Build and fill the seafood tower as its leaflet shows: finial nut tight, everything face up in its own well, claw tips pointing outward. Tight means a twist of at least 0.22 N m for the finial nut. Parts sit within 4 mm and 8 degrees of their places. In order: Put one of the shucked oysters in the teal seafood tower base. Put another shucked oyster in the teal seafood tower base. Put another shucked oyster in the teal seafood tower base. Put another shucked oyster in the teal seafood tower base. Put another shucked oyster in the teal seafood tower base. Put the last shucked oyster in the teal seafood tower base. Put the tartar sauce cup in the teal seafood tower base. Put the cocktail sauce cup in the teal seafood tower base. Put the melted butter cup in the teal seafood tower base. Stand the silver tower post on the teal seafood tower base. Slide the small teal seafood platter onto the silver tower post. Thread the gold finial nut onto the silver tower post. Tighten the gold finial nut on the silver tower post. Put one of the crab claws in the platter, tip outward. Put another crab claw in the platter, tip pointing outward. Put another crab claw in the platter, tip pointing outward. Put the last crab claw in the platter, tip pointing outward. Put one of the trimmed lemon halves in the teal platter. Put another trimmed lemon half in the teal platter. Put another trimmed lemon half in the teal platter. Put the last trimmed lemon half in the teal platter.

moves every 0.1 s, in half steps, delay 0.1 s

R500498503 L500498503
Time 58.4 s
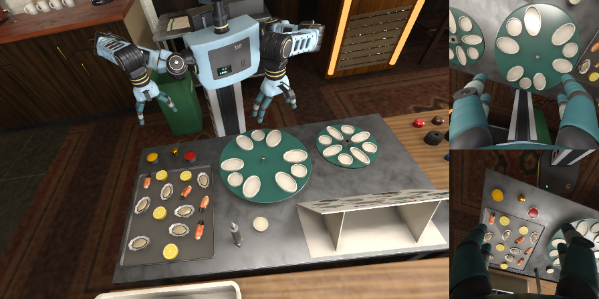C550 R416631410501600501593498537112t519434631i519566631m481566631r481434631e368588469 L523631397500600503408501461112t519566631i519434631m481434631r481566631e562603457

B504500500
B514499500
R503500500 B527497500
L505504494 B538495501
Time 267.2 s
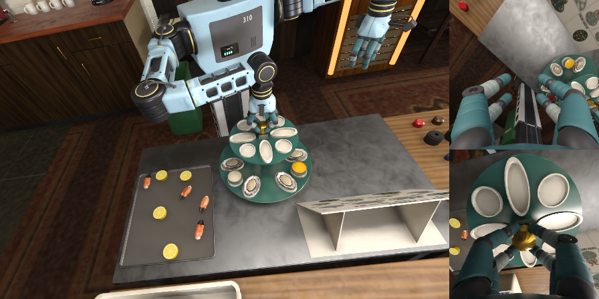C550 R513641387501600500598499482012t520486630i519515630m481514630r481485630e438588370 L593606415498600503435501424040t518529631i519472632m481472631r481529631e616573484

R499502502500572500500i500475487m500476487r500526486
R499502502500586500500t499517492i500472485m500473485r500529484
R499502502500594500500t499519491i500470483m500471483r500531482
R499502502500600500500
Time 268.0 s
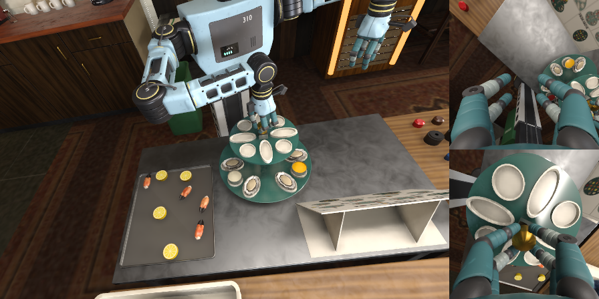C550 R512641386501600499541498409011t520487629i519515630m481514630r481486630e438589370 L593606415498600503435501424040t518529631i519472632m481472631r481529631e616573484

R499502502500602500500
R499502502500602500500
R499502502500602500500
R498502503500600500500
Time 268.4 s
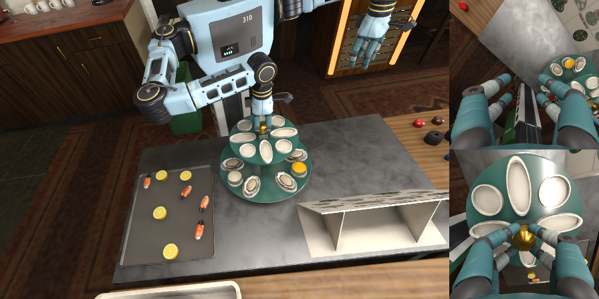C550 R512641386500600498483498401011t520487629i519515630m481514630r481486630e438590370 L593606415498600503435501424040t518529631i519472632m481472631r481529631e616573484

R498502503500600500500
R498502503500602500500
R499502502498602499500i501471483m501471483r501530482
R497502500498602499500
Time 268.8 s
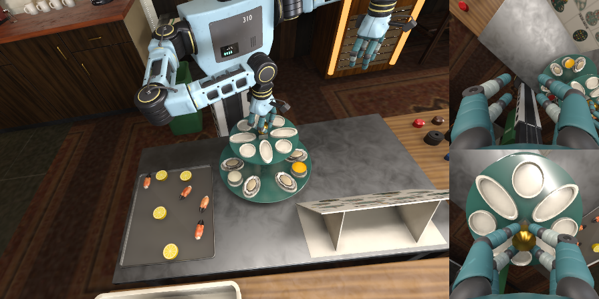C550 R511641386499600499431498427011t520487629i519515630m481514630r481486630e438591371 L593606415498600503435501424040t518529631i519472632m481472631r481529631e616573484

R497502500500600500500i501471483m501471483r501530482
R497502500500596500500i501471483m501471483r501530482
R499502502500590500500i501471483m501471483r501530482
R498502503500578500500i501471483m501471483r501530482
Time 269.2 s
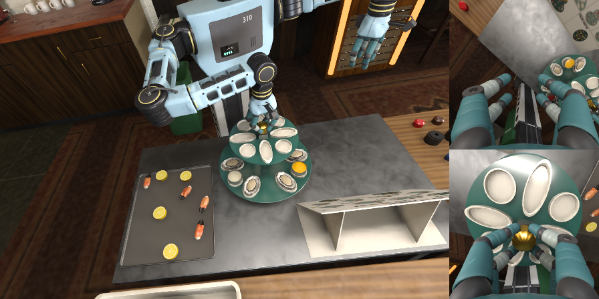C550 R511641387498600499403498476011t520487629i519515630m481514630r481486630e438593371 L593606415498600502435501424040t518529631i519472632m481472631r481529631e616573484

R496504502500562500500i501471483m502471483r501530482
R496504502500540500500i502471483m502471483r502530482
Ri502471483m502471483r502530482
R497502500500508500500i502471483m502471483r502530482
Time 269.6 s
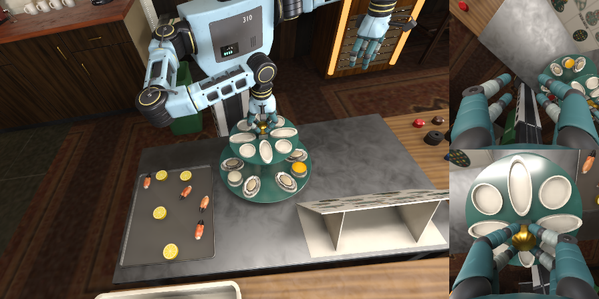C550 R511641387498600500400498509011t520487629i519514630m481514630r481486630e438594371 L593606415498600503435501424040t518529631i519472632m481472631r481529631e616573484

Ri502471483m502471483r502530482
Ri502471483m502471483r502530482
Ri502471483m502471483r502530482
R499504502500508500500i502471483m502471483r502530482
R499504502500522500500i502471483m502471483r502530482
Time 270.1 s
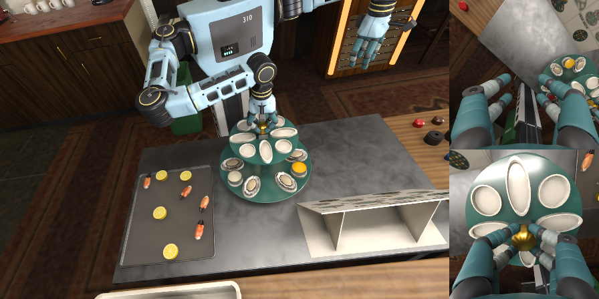C550 R511641387498600500401498511011t520487629i519514630m481514630r481486630e438594371 L593606415498600503435501424040t518529631i519472632m481472631r481529631e616573484

R499504502500540500500i502471483m502471483r502530482
R499504502500558500500i502471483m502471483r502530482e500500500
R499504502500564500500i502471483m502471483r502530482
R497504500500560500500i502471482m502471483r502530482
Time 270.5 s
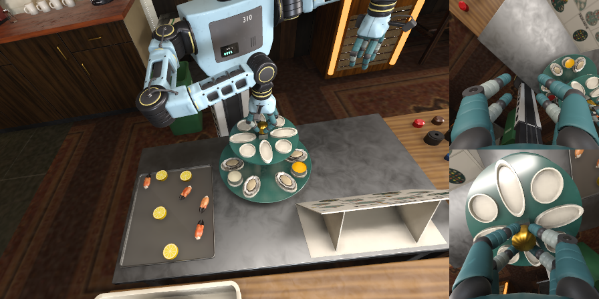C550 R511641388498600500406498534011t520487629i519514630m481514630r481486630e438594371 L593606415498600503435501424040t518529631i519472632m481472631r481529631e616573484

R497504500500544500500i502470482m502471483r502530482
R497504500500526500500i502471483m502471483r502530482
Ri502471483m502471483r502530482
Ri502471483m502471483r502530482
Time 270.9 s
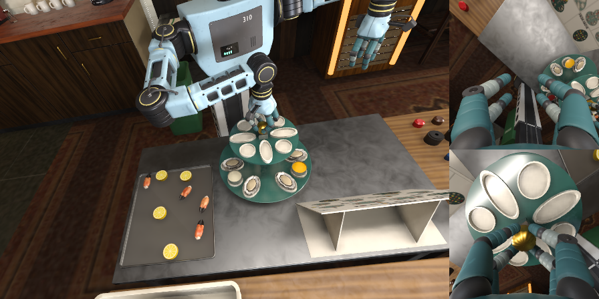C550 R511641388498600501417498555011t520487629i519514630m481514630r481486630e438594371 L593606415498600503435501424040t518529631i519472632m481472631r481529631e616573484

Ri502471483m502471483r502530482
Ri502471483m503471483r502530482
R499504502500502500500i503471483m503471483r503530482
R499504502500514500500i503471482m503471483r503530482
R499504502500530500500i503471482m503471483r503530482
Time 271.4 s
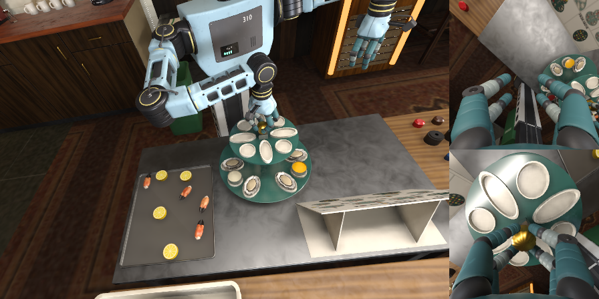C550 R511641388498600501418498558011t520487629i519514630m481514630r481486630e438594371 L593606415498600503435501424040t518529631i519472632m481472631r481529631e616573484

R498504503500550500500i503471482m503471483r503530482
R498504503500562500500i503471483m503471483r503530482
R496504502500562500500i503471483m503471483r503530482
R497504500500554500500i503471483m503471483r503530482
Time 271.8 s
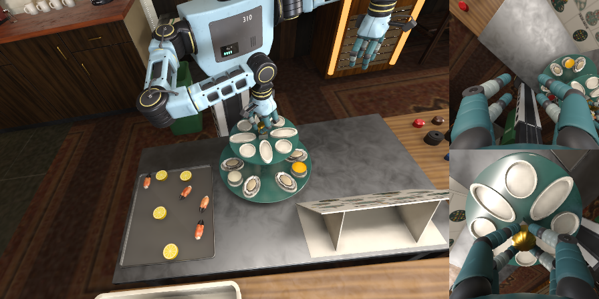C550 R511641388499600501436498577011t520487629i519514629m481514630r481486630e438595371 L593606415498600503435501424040t518529631i519472632m481472631r481529631e616573484

R497504500500536500500t497517492i503471483m503471483r503530482
Ri503471483m503471483r503530482
Ri503471483m503471483r503530482
Ri503471483m503471483r503530482
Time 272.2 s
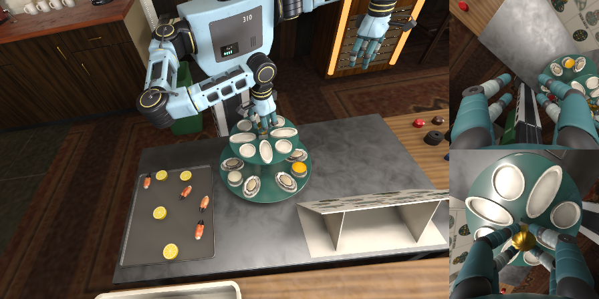C550 R512641388499600501453498588011t519487629i519514629m481514630r481486630e438595371 L593606415498600502435501424040t518529631i519472632m481472631r481529631e616573484

Ri503471483m503471483r503530482
Ri503471483m503471483r503530482
R499504502500508500500i503471483m503471483r503530482
R499504502500522500500i503471483m503471483r503530482
R497504500500540500500i503471483m503471483r503530482
R497502500500558500500i503471483m503471483r503530482
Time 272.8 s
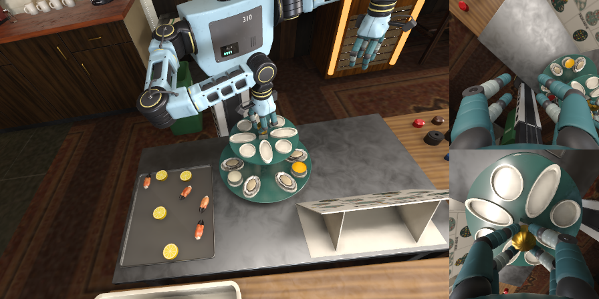C550 R512641388499600501457498590011t519487629i519514629m481514630r481486630e438595371 L593606415498600503435501424040t518529631i519472632m481472631r481529631e616573484

R496502502500564500500i503471483m503471483r503530482
R498504503500560500500i503471483m503471483r503530482
R499504502500546500500i503471483m503471483r503530482
Ri503471483m503471483r503530482
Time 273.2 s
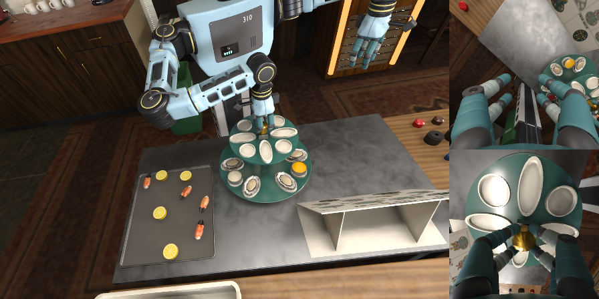C550 R512641388500600501489499599011t519487629i519514629m481514630r481486630e438596372 L593606415498600503435501424040t518529631i519472632m481472631r481529631e616573484

Ri503471483m504471483r503530482
Ri503471483m504471483r503530482
Ri504471483m504471483r504530482
Ri504471483m504471483r504530482
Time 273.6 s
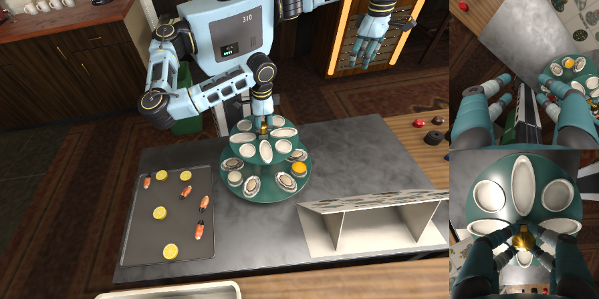C550 R512641388500600501500499600011t519487629i519514629m481514630r481486630e438597372 L593606415498600503435501424040t518529631i519472632m481472631r481529631e616573484

R497502500500502500500i504471483m504471483r504530482
R499502502500514500500i504471483m504471483r504530482
R499502502500530500500i504471483m504471483r504530482
R499502502500550500500i504471483m504471483r504530482
R499502502500562500500i504471483m504471483r504530482
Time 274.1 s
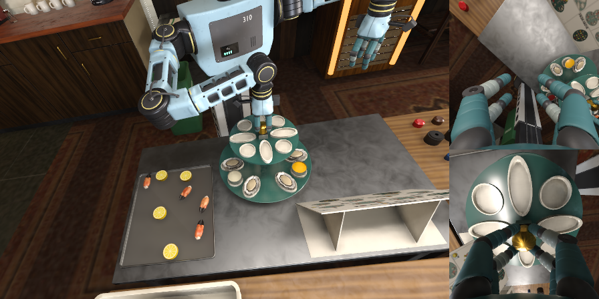C550 R513641388500600501510499599011t519487629i519514629m481514630r481486630e438597372 L593606415498600503435501424040t518529631i519472632m481472631r481529631e616573484

R499502502500562500500i504471483m504471483r504530482
R499502502500554500500i504471483m504471483r504530482
R499502502500536500500i504471483m504471483r504530482
Ri504471483m504471483r504530482
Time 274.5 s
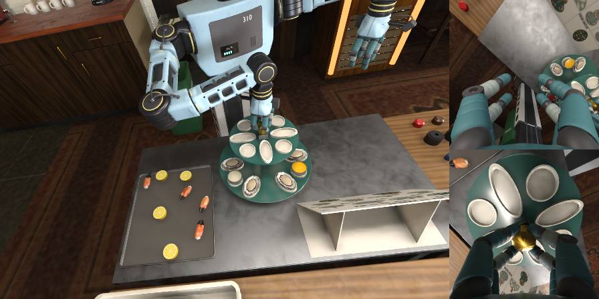C550 R513641388500600501543499591011t519487629i519514629m481514630r481486630e438598372 L593606415498600503435501424040t518529631i519472632m481472631r481529631e616573484

Ri504471483m504471483r504530482
Ri504471483m504471483r504530482
Ri504471483m504471483r504530482
Ri504471483m504471483r504530482
R499502502500508500500i504471483m504471483r504530482
R496504502500522500500i504471483m504471483r504530482
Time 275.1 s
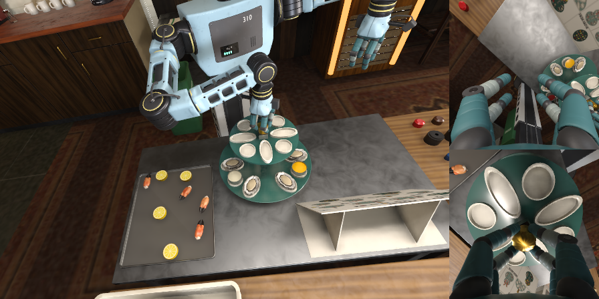C550 R513641388500600501547499588011t519487629i519514629m481514630r481486630e438598372 L593606415498600503435501424040t518529631i519472632m481472631r481529631e616573484

R496504502500540500500i504471483m504471483r504530482
R498502503501558498500i504471483m504471483r504530482
R499502502501564498500i504471483m504471484r504530482
R499502502500560500500i504471483m504471484r504530482
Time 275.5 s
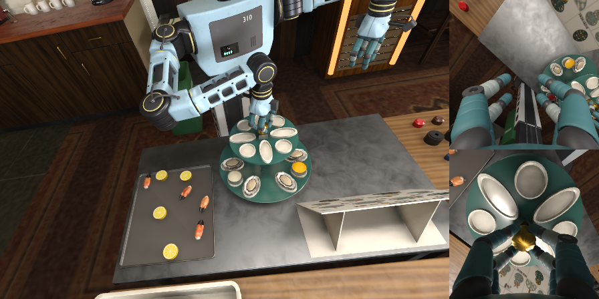C550 R513641388501600501563499578011t519487629i519514629m481514630r481486630e438599372 L593606415498600503435501424040t518529631i519472632m481472631r481529631e616573484

R498502503500544500500i504471483m504471483r504530482
R498502503500526500500i504471483m504471483r504530482
Ri504471483m504471483r504530482
Ri504471483m504471483r504530482
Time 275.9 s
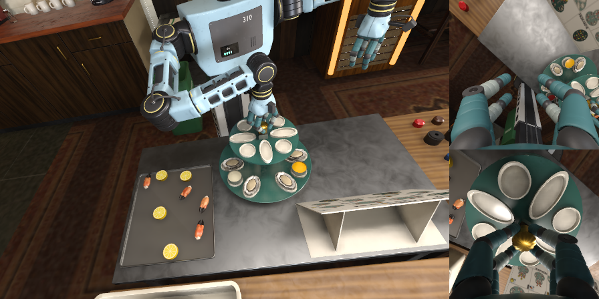C550 R513641388501600501582499557011t519487629i519514629m481514630r481486630e438600372 L593606415498600503435501424040t518529631i519472632m481472631r481529631e616573484

Ri504471483m504471483r504530482
Ri504471483m505471483r504530482
Rt499513494i502477488m503477488r502524487
R499500502t499505498i501492497m501492497r501509497
R499498502500496500500t500499500i500501500m500501500r500499500
R499498502500478500500t500497500i500503500m500503500r500497500
R499498502500456500500t500495500i500505500m500505500r500496500
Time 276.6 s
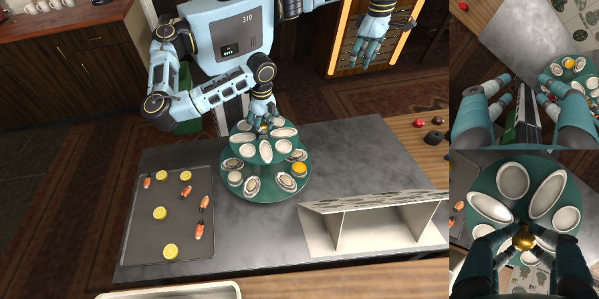C550 R513641388501600501583499556014t520486630i519515630m481515630r481485630e438600372 L593606415498600503435501424040t518529631i519472632m481472631r481529631e616573484

R499498502500430500500t499485501i500515501m500515501r500486500
R497498500500408500500t499484501i500517501m500516500r500485500
R497498500500390500500t499487501i500510501m500511501r500488500
R496500502500378500500t499496500m500504500r500496500
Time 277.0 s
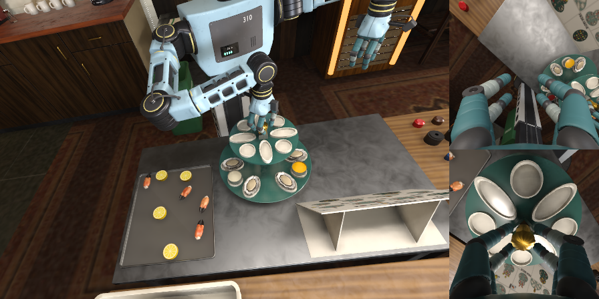C550 R513641388501600501559499581037t519473631i519527631m481526631r481474631e438599372 L593606415498600503435501424040t518529631i519472632m481472631r481529631e616573484

R496500502500372500500t500501500
R498498503500370500500t500502500i500499500
R499498502500370500500
R499498502500370500500
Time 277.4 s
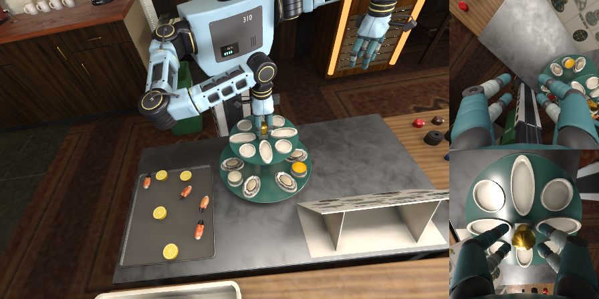C550 R512641389500600502491498600045t519469631i519530631m481530631r481470631e438597372 L593606415498600503435501424040t518529631i519472632m481472631r481529631e616573484

R497500500500370500500
R496500502500370500500
R496500502500370500500
R496498502500370500500
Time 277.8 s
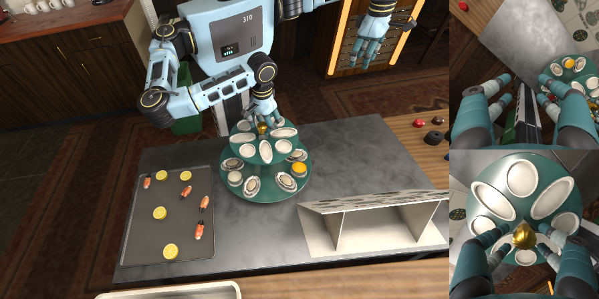C550 R511641388498600501419498559044t519470631i519530631m481530631r481470631e438594371 L593606415498600503435501424040t518529631i519472632m481472631r481529631e616573484

R497498500500370500500
R497498500500370500500
R497500500501370498500
R497500500501370498500
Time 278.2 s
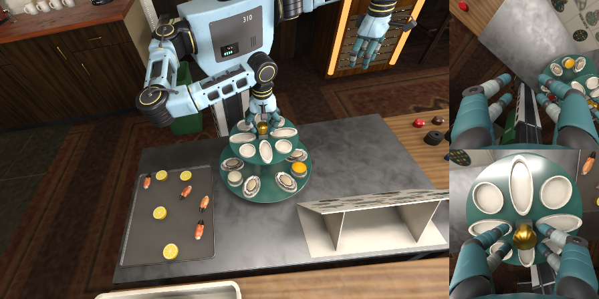C550 R511641387498600500400498496044t519470631i519530631m481530631r481470631e438593371 L593606415498600503435501424040t518529631i519472632m481472631r481529631e616573484

R497500500501368498500
R496500502500368500500
R496500502500370500500
R496500502500370500500
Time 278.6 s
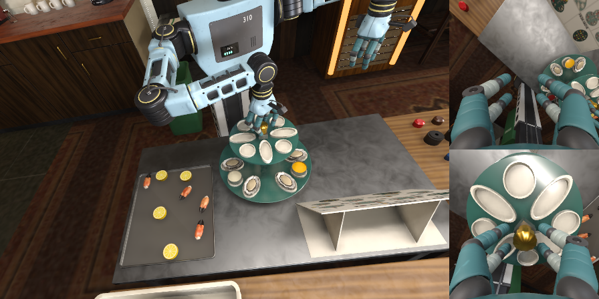C550 R511641386499600499430498428044t519470631i519530631m481530631r481470631e438592371 L593606415498600503435501424040t518529631i519472632m481472631r481529631e616573484

R497500500501370498500
R497498500501370498500
R497498500501370498500
R499498502500370500500
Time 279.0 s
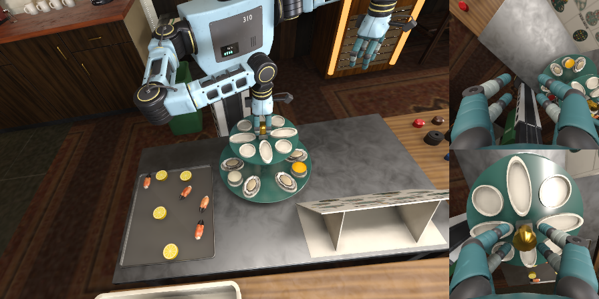C550 R512641386500600499499499400044t519470631i519530631m481530631r481470631e438591371 L593606415498600503435501424040t518529631i519472632m481472631r481529631e616573484

R499500502500370500500
R499500502500370500500
R497500500500376500500
R496498502500384500500
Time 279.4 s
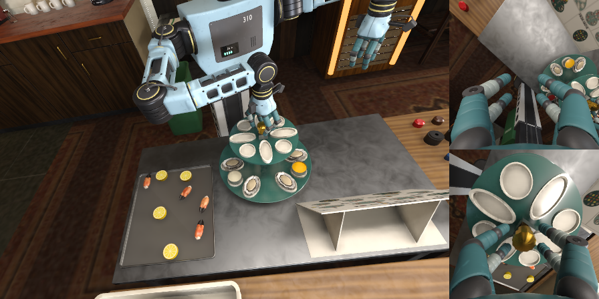C550 R513641386501600499568499427044t519470631i519530631m481530631r481470631e438590370 L593606415498600503435501424040t518529631i519472632m481472631r481529631e616573484

R496498502500402500500
R497498500500420500500
R497500500500450500500
R497500500500474500500
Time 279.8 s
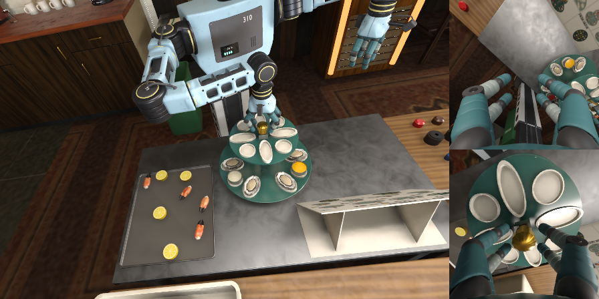C550 R513641387501600500598499478044t519470631i519530631m481530631r481470631e438589370 L593606415498600503435501424040t518529631i519472632m481472631r481529631e616573484

hold
Rt500505500i500495500m500495500r500505500
hold
hold
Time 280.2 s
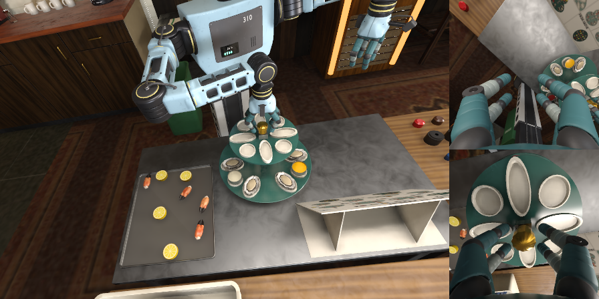C550 R513641387501600500599499490043t519471631i519530631m481530631r481470631e438589370 L593606415498600503435501424040t518529631i519472632m481472631r481529631e616573484

Rt500505500i500495500m500495500r500504500
Rt500505500i500495500m500495500r500504500
Ri500495500r500504500
Rt500505500i500495500m500495500r500504500
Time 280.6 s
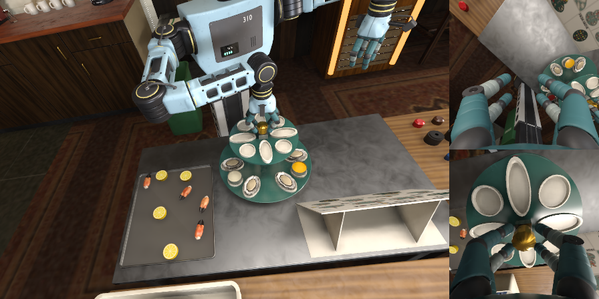C550 R513641387501600500599499489030t519477631i519524631m481524631r481476631e438589370 L593606415498600503435501424040t518529631i519472632m481472631r481529631e616573484

Rt500505500i500495500m500496500r500504500
Ri500495500m500496500r500504500
Rt500505500i500495500m500496500r500504500
Rt500499500i500495500m500496500r500504500
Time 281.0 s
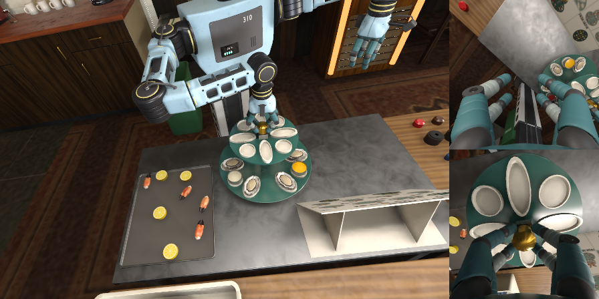C550 R513641387501600500599499489020t519482631i519518631m481519631r481480631e438589370 L593606415498600503435501424040t518529631i519472632m481472631r481529631e616573484

Rt500501500i500499500m500499500r500501500
Rt500509496i500487494m500486494r500513495
Rt500518492i500476488m500475488r500525488
Rm500476489r500524489
hold
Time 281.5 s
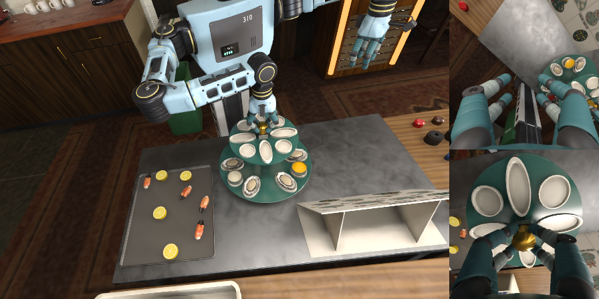C550 R513641387501600500599499489011t519486630i519514630m481516630r481483630e438589370 L593606415498600503435501424040t518529631i519472632m481472631r481529631e616573484

Rt499512495
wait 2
R499498502501518498500
R499500502501536498500e500494500
R497500500500558500500
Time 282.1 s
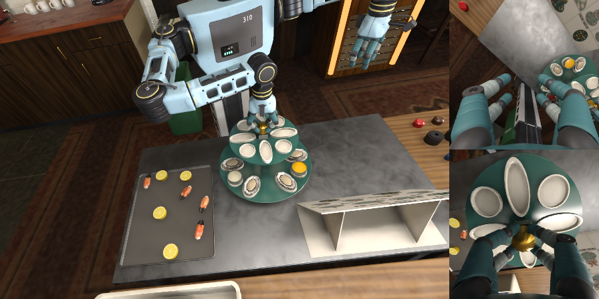C550 R514641387502600500599498485009t520488629i519513630m481515630r481483630e438589370 L593606415498600503435501424040t518529631i519472632m481472631r481529631e616573484

R497500500500572500500
R498502503500572500500
R498502503500560500500t499514494i500477488m500475488r500525488
R498502503500538500500t499516492i500474485m500472485r500528485
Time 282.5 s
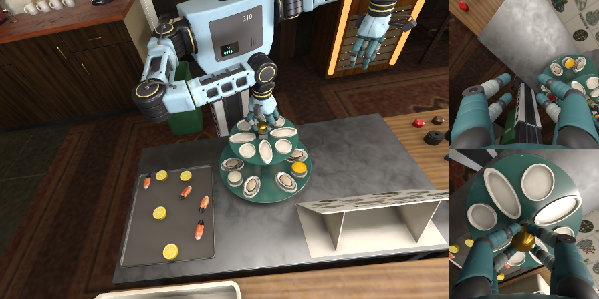C550 R513641386501600499586499448009t520488629i519513630m481515630r481483630e438588370 L593606415498600503435501424040t518529631i519472632m481472631r481529631e616573484

R496502502500520500500t499518492i500471483m500469483r500531483
hold
Rt499517492i500472483
hold
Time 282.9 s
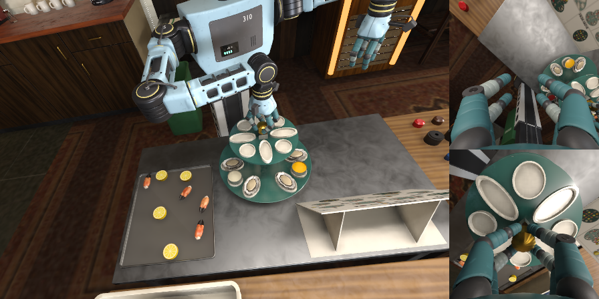C550 R513641386501600499578499438007t520489629i519512629m481515630r481483630e438588370 L593606415498600503435501424040t518529631i519472632m481472631r481529631e616573484

hold
R497502500501516498500
R497502500501534498500
R496502502500556500500
R496502502500570500500
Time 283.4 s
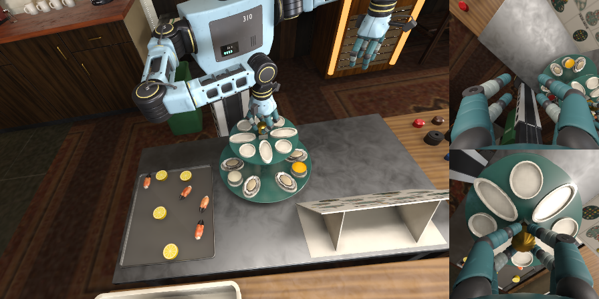C550 R513641386501600499573498432007t520489629i519512629m481515630r481483630e438589370 L593606415498600503435501424040t518529631i519472632m481472631r481529631e616573484

R498502503500570500500
R496502502500560500500
R496502502500540500500
hold
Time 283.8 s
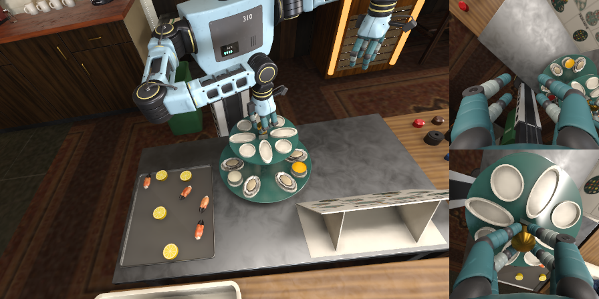C550 R513641386500600499542498409006t520489629i519512629m481515630r481483630e438589370 L593606415498600503435501424040t518529631i519472632m481472631r481529631e616573484

hold
hold
hold
R498502503501516498500
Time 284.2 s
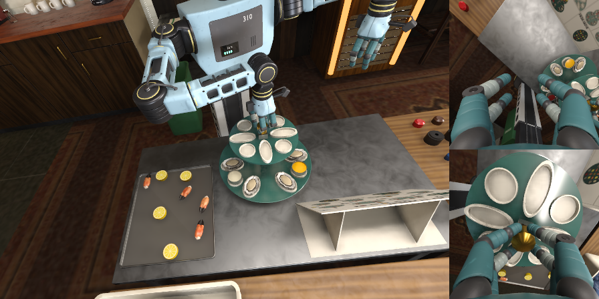C550 R512641385500600498534498406006t520489629i519512629m481515630r481483630e438589370 L593606415498600503435501424040t518529631i519472632m481472631r481529631e616573484

R498502503501534498500
R498502503501556498500
R498502503500570500500
R498502503500572500500
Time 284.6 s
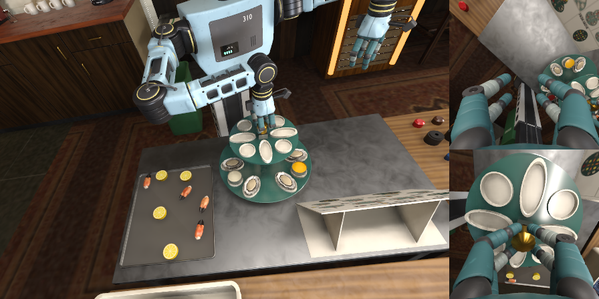C550 R512641385500600499518499402006t520489629i519512629m481515630r481483630e438590371 L593606415498600503435501424040t518529631i519472632m481472631r481529631e616573484

R498502503500562500500
R498502503498540499500
hold
hold
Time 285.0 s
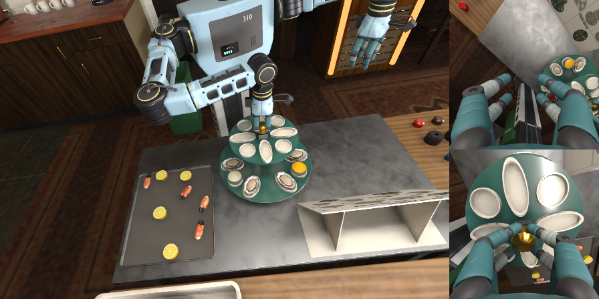C550 R512641386500600498482498402006t520489629i519512629m481515630r481483630e438590371 L593606415498600503435501424040t518529631i519472632m481472631r481529631e616573484

hold
hold
R497502500501516498500
R497502500501534498500
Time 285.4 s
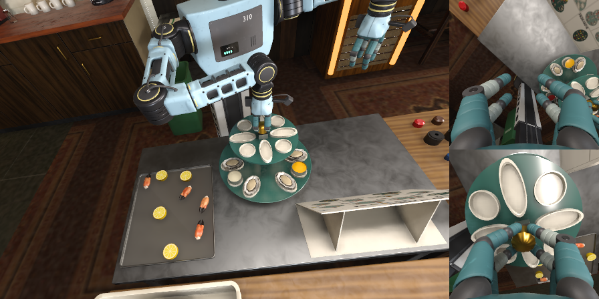C550 R512641386500600498479498402006t520489629i519512629m481515630r481483630e438591371 L593606415498600503435501424040t518529631i519472632m481472631r481529631e616573484

R497502500500558500500
R498502503500570500500
R498502503500570500500
R498502503500560500500
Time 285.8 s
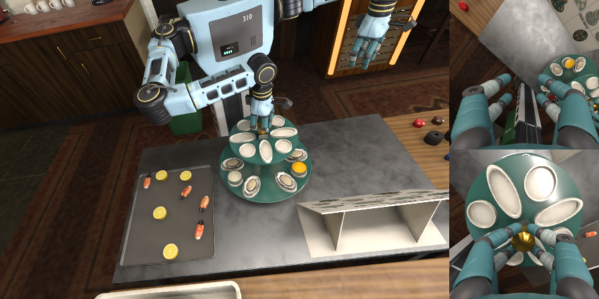C550 R511641386499600498448498414006t520489629i519512629m481515630r481483630e438591371 L593606415498600503435501424040t518529631i519472632m481472631r481529631e616573484

R498502503500540500500
hold
hold
hold
